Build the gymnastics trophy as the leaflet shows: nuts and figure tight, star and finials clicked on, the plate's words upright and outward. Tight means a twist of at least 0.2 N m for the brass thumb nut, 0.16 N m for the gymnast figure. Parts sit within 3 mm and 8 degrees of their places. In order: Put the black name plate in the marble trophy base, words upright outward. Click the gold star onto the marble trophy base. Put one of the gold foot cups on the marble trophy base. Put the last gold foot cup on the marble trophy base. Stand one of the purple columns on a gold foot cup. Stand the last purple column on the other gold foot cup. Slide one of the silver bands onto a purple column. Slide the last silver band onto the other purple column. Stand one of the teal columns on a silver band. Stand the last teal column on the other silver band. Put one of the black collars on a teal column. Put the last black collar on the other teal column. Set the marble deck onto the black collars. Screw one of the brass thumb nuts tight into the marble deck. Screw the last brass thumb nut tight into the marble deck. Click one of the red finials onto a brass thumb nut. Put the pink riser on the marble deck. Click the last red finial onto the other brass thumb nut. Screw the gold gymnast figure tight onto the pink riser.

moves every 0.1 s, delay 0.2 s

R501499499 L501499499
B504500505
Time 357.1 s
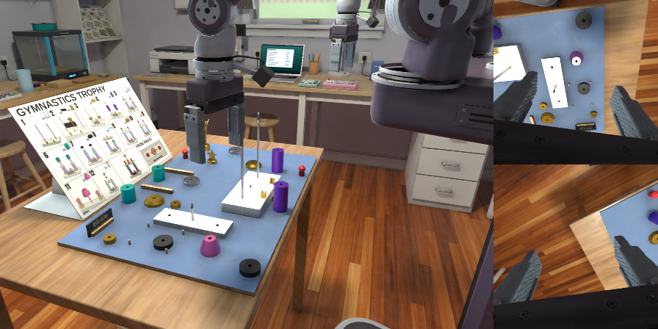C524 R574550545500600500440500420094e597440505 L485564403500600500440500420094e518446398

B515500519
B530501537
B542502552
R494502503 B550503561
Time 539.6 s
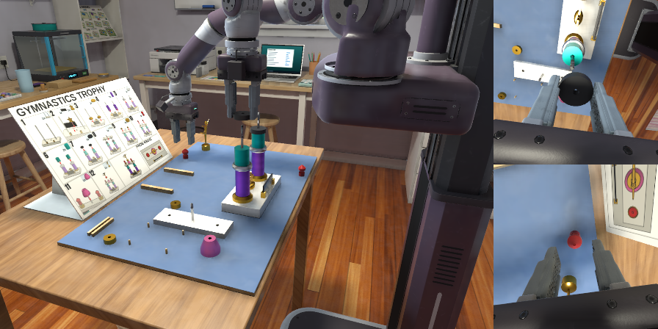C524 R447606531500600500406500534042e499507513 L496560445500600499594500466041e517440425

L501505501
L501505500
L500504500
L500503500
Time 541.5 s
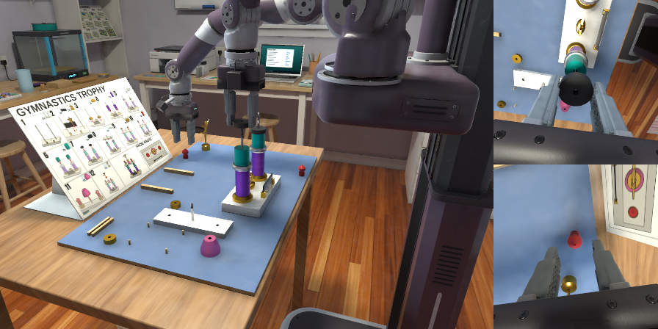C524 R447606531500600500406500534042e499507513 L495566450500600500594500466041e514445429

L500502500
hold
hold
hold
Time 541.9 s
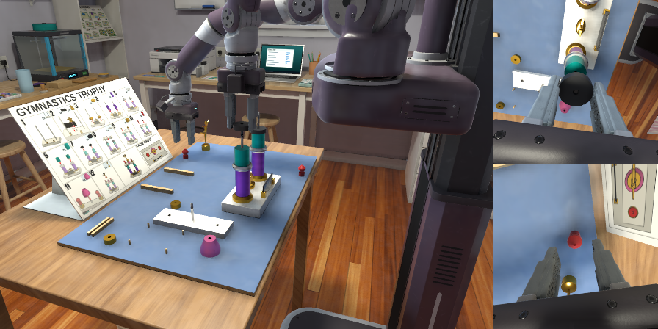C524 R447606531500600500406500534042e499507513 L495568450500600500594500466041e513446430

L501500499
L501501500
L501503500
L501505500
L501509500
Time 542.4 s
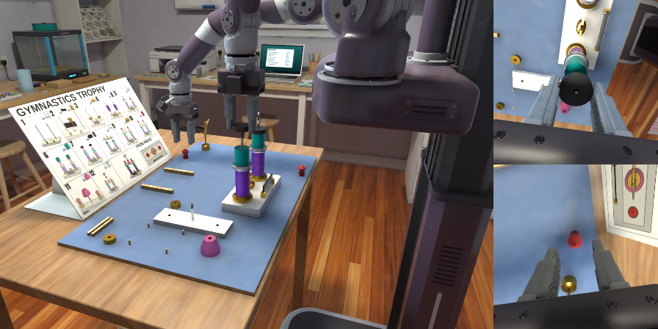C524 R447606531500600500406500534042e499507513 L495569450500600500594500466041e513446431

L501512499
L501514499
L501514500
L501512500
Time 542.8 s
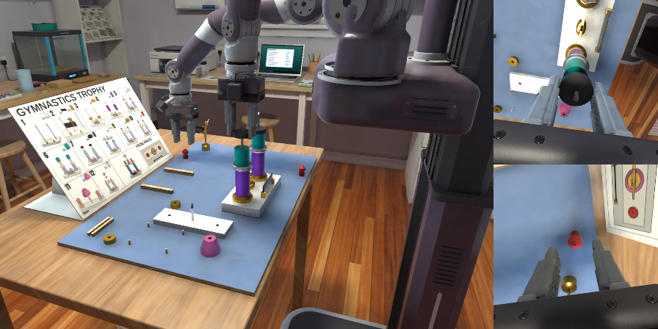C524 R447606531500600500406500534042e499507513 L495573450500600500594500466041e511449433

L501509499
L501507499
L501505499
hold
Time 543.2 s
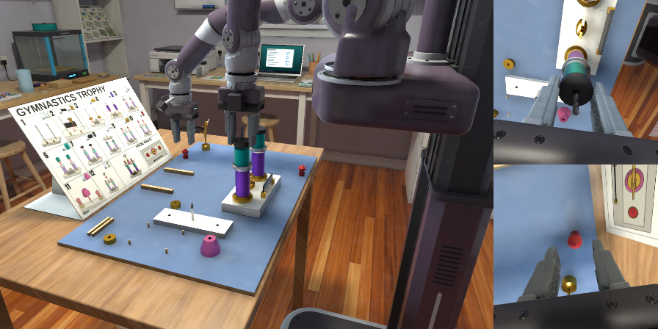C524 R447606531500600500406500534042e499507513 L495578450500600500594500466041e509453435

L501501499
hold
hold
hold
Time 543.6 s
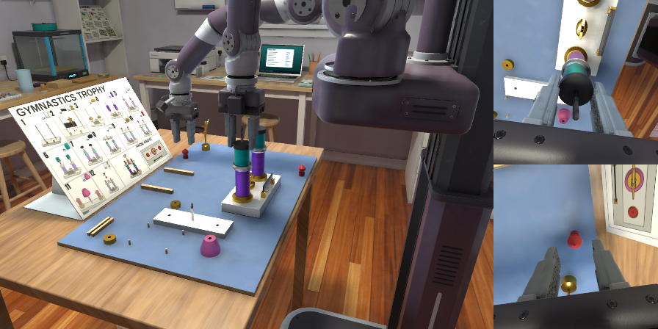C524 R447606531500600500406500534042e499507513 L495580450500600500594500466041e508455436

L501499499500500500515
hold
hold
hold
hold
